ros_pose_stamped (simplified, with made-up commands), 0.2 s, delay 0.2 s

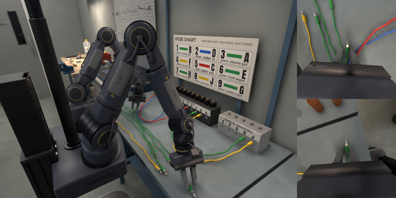R 297 -427 29, -8 -33 -94, -98 21 0, 22. L 396 240 37, -9 39 -92, 93 -29 -21, 22. Base. Camera -25 -769 575, 43 81 -41, 87 -49 -7
right_pose: {position: {x: 0.2974, y: -0.4275, z: 0.0288}, orientation: {x: 0.619, y: -0.766, z: 0.108, w: 0.137}}
right_gripper: {position: 0.0220}
left_pose: {position: {x: 0.3956, y: 0.2396, z: 0.0367}, orientation: {x: -0.799, y: -0.567, z: -0.076, w: 0.187}}
left_gripper: {position: 0.0220}
base: {forward: 0.0000, left: 0.0000, turn_left: 0.000}

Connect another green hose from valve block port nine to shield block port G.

right_pose: {position: {x: 0.2967, y: -0.4284, z: 0.0156}, orientation: {x: 0.618, y: -0.767, z: 0.106, w: 0.137}}
left_pose: {position: {x: 0.3935, y: 0.2402, z: 0.0197}, orientation: {x: -0.793, y: -0.568, z: -0.056, w: 0.211}}
base: {forward: 0.0001, left: -0.0001, turn_left: 0.000}
